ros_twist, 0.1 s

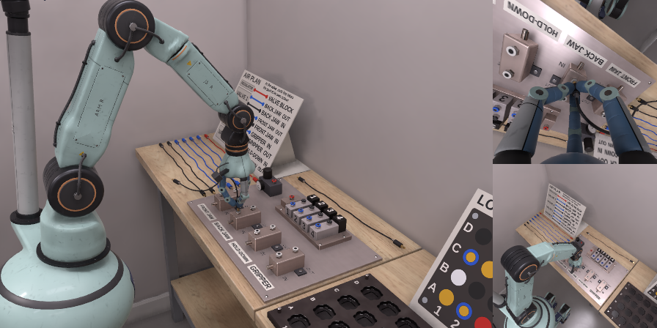R 374 -66 80, 0 0 -100, 17 99 0, 6, tips 0 -9 145, 10 5 147, -11 6 147. Camera -279 -1015 755, 53 73 -44, 81 -59 -2

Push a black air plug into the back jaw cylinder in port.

twist: {linear: {x: 0.000, y: 0.000, z: -0.010}, angular: {x: 0.00, y: 0.00, z: 0.00}}
gripper: {position: 0.024}
thumb: {thumb_x: 0.000, thumb_y: 0.000, thumb_z: 0.000}
index: {index_x: 0.000, index_y: 0.000, index_z: 0.000}
middle: {middle_x: 0.000, middle_y: 0.000, middle_z: 0.000}
